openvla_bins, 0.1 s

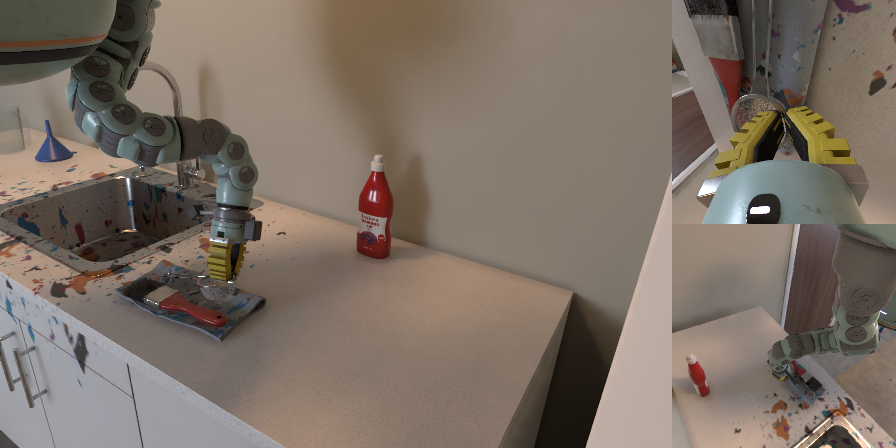R -206 92 937, -13 99 5, 27 -2 96, 1. Camera 520, 2 -91 -41

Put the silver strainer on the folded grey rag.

128 129 128 128 128 128 0
